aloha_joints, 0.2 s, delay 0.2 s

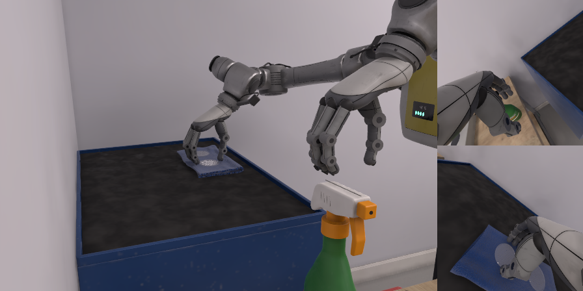R joints 43 69 -33 111 -125 74 -134, 606 -295 28, 2 1 -100, 100 0 2, 54, tips 13 16 134, 25 86 135, 7 86 135, -11 86 131. L joints 81 79 -70 140 63 -79 84, 559 221 164, 0 0 -100, -100 0 0, 62, tips 12 -12 134, 24 -90 136, 7 -90 136, -11 -91 132. Torso joints 738. Camera 912 672 330, -32 -91 -26, -94 33 -2
[1.415, 1.374, -1.219, 2.445, 1.099, -1.371, 1.470, 0.60, 0.012, -0.012, 0.134, 0.024, -0.090, 0.136, 0.007, -0.090, 0.136, -0.011, -0.091, 0.132, 0.746, 1.207, -0.583, 1.936, -2.174, 1.285, -2.341, 0.52, 0.013, 0.016, 0.134, 0.025, 0.086, 0.135, 0.007, 0.086, 0.135, -0.011, 0.086, 0.131, 0.738]

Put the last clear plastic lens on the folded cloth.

[1.415, 1.374, -1.219, 2.446, 1.099, -1.371, 1.470, 0.60, 0.012, -0.012, 0.134, 0.024, -0.090, 0.136, 0.007, -0.090, 0.136, -0.012, -0.091, 0.132, 0.778, 1.229, -0.567, 1.941, -2.130, 1.313, -2.349, 0.53, 0.013, 0.015, 0.134, 0.025, 0.087, 0.135, 0.007, 0.086, 0.135, -0.011, 0.087, 0.131, 0.738]
